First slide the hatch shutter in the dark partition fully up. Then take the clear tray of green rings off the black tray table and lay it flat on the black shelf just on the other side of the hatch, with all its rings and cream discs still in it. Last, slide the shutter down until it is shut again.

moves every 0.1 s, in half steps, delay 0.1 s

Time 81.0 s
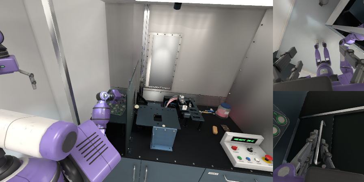C529 R486642482571537560549413495024e447674381 L362576376500600500578500563128e325548309

hold
R500498500500500502506
R487492495501498504500
R469484488503494505539
R450478488504490507500
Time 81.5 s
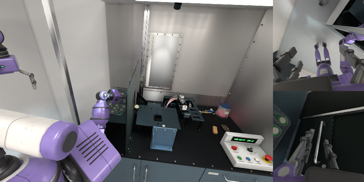C529 R484640481569538561551414495042e446674381 L363576376500600500578500563128e325548309

R440474494506486509540
R438472505506486511538
R445478509504488509500
R463484510503492505500
R485494505501496504500
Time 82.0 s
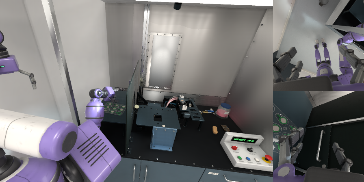C529 R469634481558540571559419498102e439672381 L362576376500600500578500563128e325548309

R498500500500498502500
R502500500
hold
hold
hold
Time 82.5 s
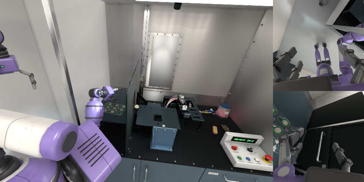C529 R468633482557540571559420498102e438671382 L362576376500600500578500563128e325548309

hold
hold
hold
hold
hold
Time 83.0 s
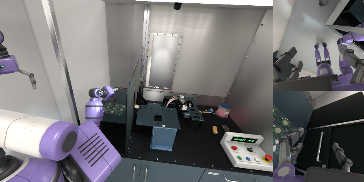C529 R468633482557540571559420498102e438671382 L362576376500600500578500563128e325548309

done
